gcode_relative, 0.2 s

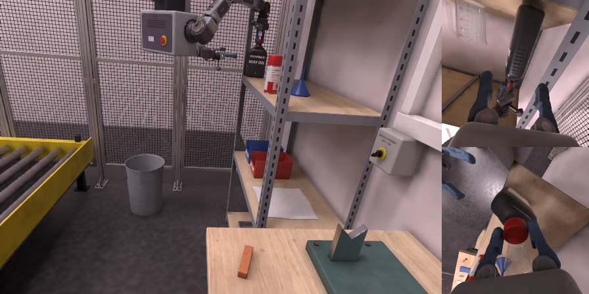R 487 -264 1461, 0 0 -100, 100 -2 0, 38. L 392 -161 1356, 65 -76 0, 76 65 0, 72. Base. Camera -973 -1262 1468, 71 59 -39, 67 -74 8

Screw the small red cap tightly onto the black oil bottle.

T1 G91 G1 X7.0 Y4.7 Z2.6 A0.0 B0.0 C-2.1 S27.0
T2 G91 G1 X-8.1 Y8.5 Z-0.6
